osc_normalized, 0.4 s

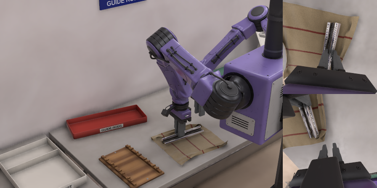R 424 -112 862, 1 0 -100, 97 -24 1, 20. L 412 38 826, 1 0 -100, 97 -25 1, 15. Base. Camera -582 1209 1815, 64 -61 -46, -70 -72 -2

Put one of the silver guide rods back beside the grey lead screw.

[0.000, 0.000, 0.000, 0.000, 0.000, 0.000, 0.58, 0.002, -0.001, 0.036, 0.000, 0.000, 0.000, 0.68, 0.000, 0.000, 0.000]
